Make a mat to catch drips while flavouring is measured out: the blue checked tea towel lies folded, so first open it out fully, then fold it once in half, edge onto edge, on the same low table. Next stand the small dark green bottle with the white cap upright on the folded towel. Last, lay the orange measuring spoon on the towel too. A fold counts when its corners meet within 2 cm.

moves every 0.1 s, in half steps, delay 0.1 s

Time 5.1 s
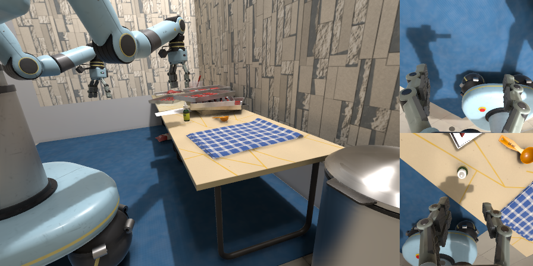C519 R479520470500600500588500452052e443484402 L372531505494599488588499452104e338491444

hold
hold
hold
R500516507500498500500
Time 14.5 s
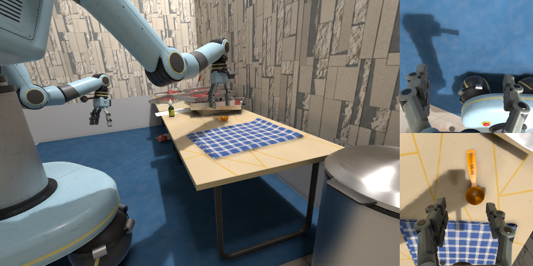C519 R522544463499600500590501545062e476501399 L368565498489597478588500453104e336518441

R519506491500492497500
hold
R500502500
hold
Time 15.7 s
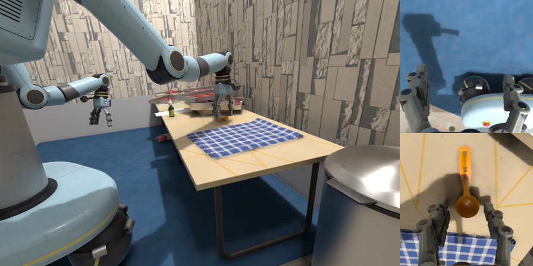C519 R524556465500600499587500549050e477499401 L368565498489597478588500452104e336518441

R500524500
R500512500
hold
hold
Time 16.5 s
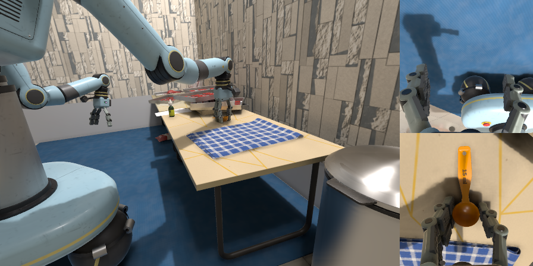C519 R524560465500600500587500549037e476500402 L368565498489597478588500453104e336518441

R502504501500500500497
hold
hold
hold
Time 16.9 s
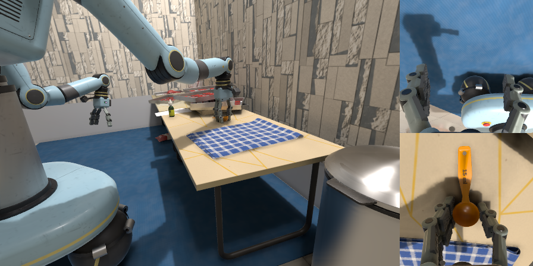C519 R524560465500600500587500549035e476499402 L368565498489597478588500453104e336518441

hold
hold
R500494500
R498482499
R492468494501506498500
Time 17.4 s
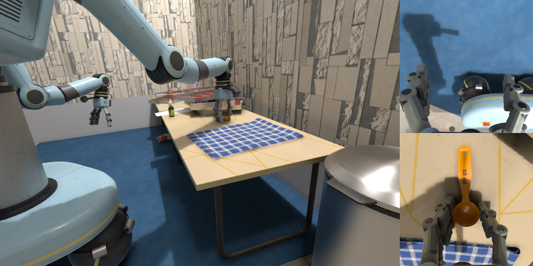C519 R524560465500600500587500549035e476499402 L368565498489597478588500453104e336518441

R482460491500512500500
R465464484500520500500
R449470478500528500500
R439476472499534502500
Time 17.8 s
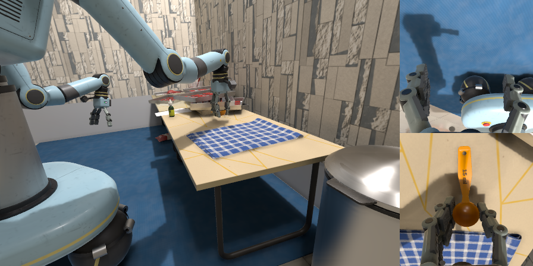C519 R520552463501600500591499542035e474502398 L368565498489597478588500453104e336518441

R434478471500538503500
R432484477500538503500
R432488487499538502500
R430492503499538502500
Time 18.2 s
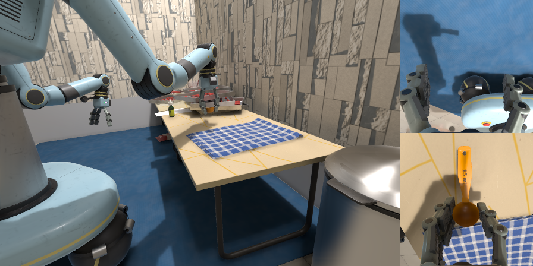C519 R507547458501600501599499517035e467509391 L368565498489597478588500453104e336518441

R428496514499538502500
R427498521499538502500
R428498524499538502500
R429498525499536502500
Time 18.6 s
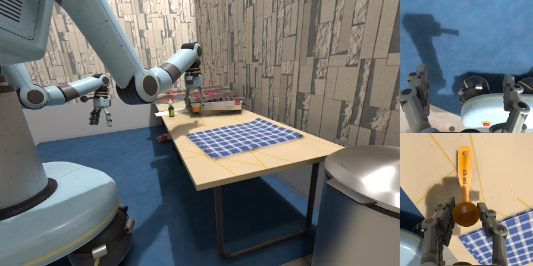C519 R492545460501600500599499489035e455513393 L368565498489597478588500452104e336518441

R430500528499536502500
R430508538499532502500
R433516550500526500500
R438524564502520501500
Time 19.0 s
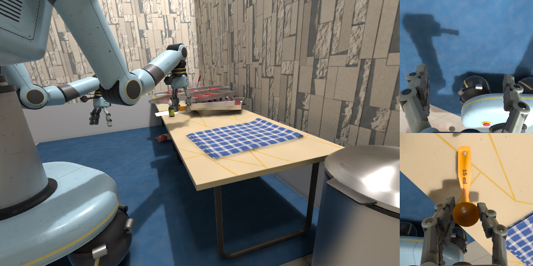C519 R477545467500600500593500464035e440513400 L368565498489597478588500452104e336518441

R447532573502514501500
R462542569500508500500
R477546558500506500510
R493544537
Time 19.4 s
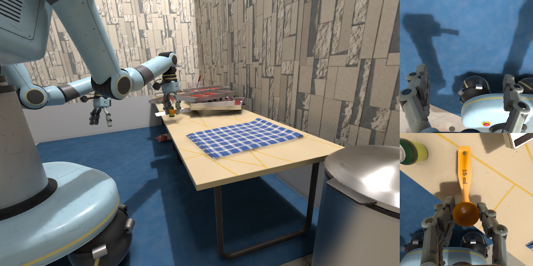C519 R466552481500600499588500453035e432508410 L368565498489597479588500452104e336518441

R501538518503500500519
R505526506
R503516502
hold
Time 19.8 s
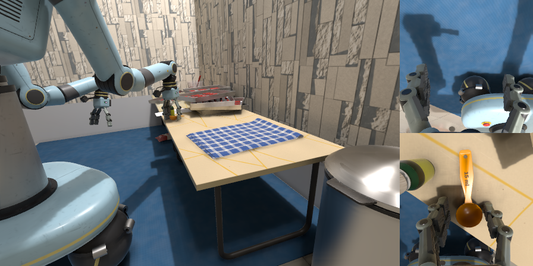C519 R465560486500600499588499452055e433506413 L368565498489597478588500452104e336518441

hold
hold
hold
hold
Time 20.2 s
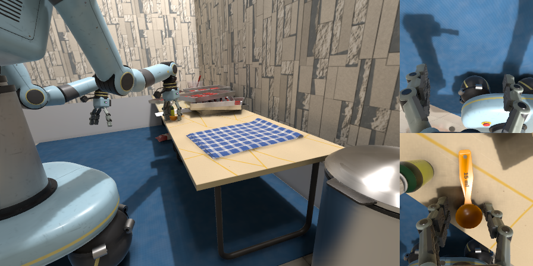C519 R465560486500600500588500452055e433506413 L368565498489597478588500453104e336518441

hold
R502488497500500500503
R506472492500498500511
R515456476500492500500
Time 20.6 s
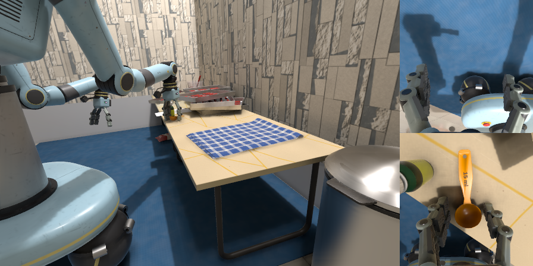C519 R465559486500600500588500452056e433506413 L368565498489597478588500453104e336518441

R527450460500488500508
R543452442500482500500
R555460426500476500506
R562468419500474500500
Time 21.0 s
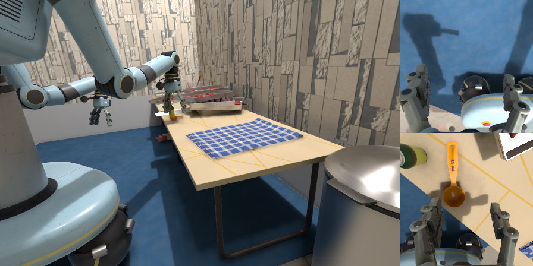C519 R469550480500600501591500458073e435509408 L368565498489597478588500453104e336518441

R566478420497474500503
R572490422498474499500
R577500422500474500504
R575502421498474499500
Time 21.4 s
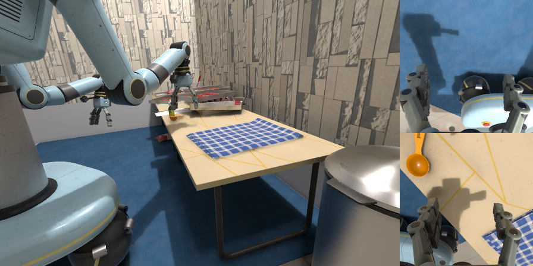C519 R485544462500600501598500478081e448513395 L368565498489597478588500453104e336518441

R574500423497474500504
R574500423497474500500
R577502422500474500504
R577502422500474500500
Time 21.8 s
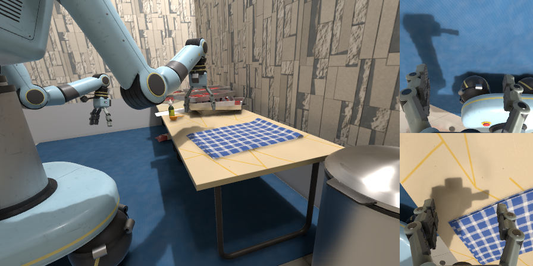C519 R501543445500600500600500497089e466512378 L368565498489597478588500453104e336518441

R576502424500474500504
R576502424500474500500
R576502424500474500500
R573502427500474500500
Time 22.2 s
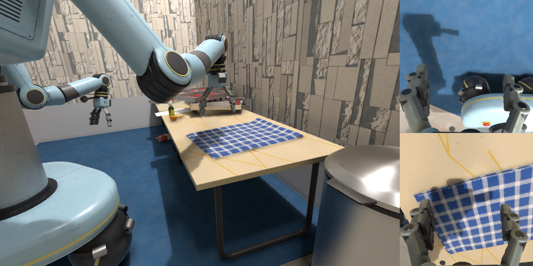C519 R517543429500600500599500517097e483503359 L368565498489597478588500453104e336518441

R567502433501478498500
R551502448500484497500
R534502468498488499500
R516502485
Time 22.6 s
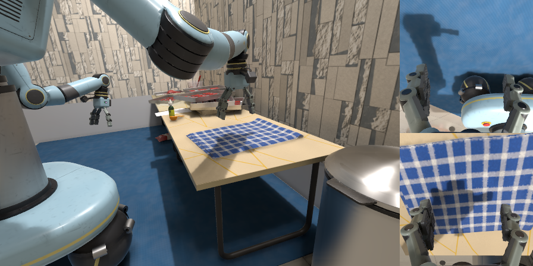C519 R531543415500600500595500532097e494491345 L368565498489597478588500453104e336518441

hold
hold
hold
R502516501
